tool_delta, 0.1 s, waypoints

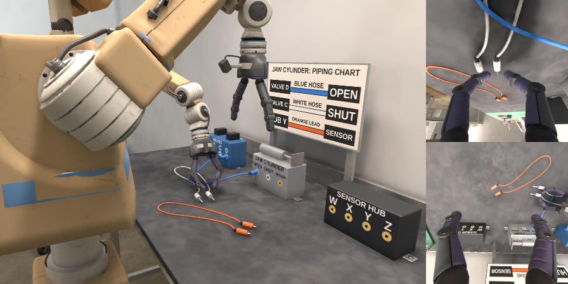R 90 136 740, 0 100 0, -48 0 88, 126, tips 0 -74 146, 0 74 147. L -12 386 945, 17 90 -41, 93 0 37, 23, tips 0 20 146, 0 -19 147. Base. Camera 426, 0 25 97, 100 -1 0

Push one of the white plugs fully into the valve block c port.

R500500501500500500500 L500500499500500499501t500500500i500499500 B501500500
